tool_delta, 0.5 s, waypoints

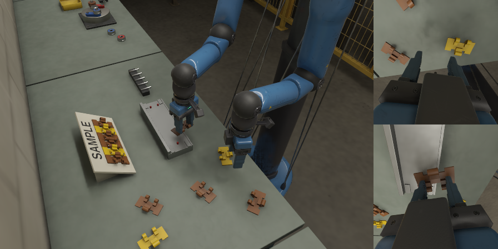R -6 721 701, 0 100 0, 72 0 69, 43. L 162 710 553, 0 100 0, -9 0 100, 58. Base. Camera 797, 0 71 70, 100 0 0

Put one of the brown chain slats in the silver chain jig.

R504461502501500533490 L500500500
